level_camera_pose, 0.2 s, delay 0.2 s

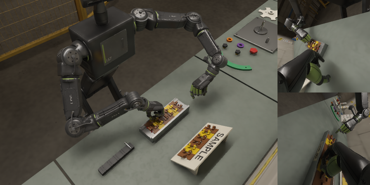R 65 1032 724, 19 95 -23, 77 0 63, 0, tips 18 40 107, 19 52 109, 7 43 74, -10 40 66, -21 39 60. L 311 1016 865, 8 97 -25, 95 0 32, 32, tips 15 -14 124, 15 -79 125, 7 -43 74, -10 -40 66, -21 -40 59. Base. Camera 1066, -2 75 66, 100 3 0
R516758431519595477577500563000t500500500i500500500m500500500r500500500l500500500 L578754466508597475595500532032t500500500i500500500m500500500r500500500l500500500 B500500500

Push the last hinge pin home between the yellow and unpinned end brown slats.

R511753430520595478577498564000t501506496i502493495m500500497r500500498l500500498 Li500499500
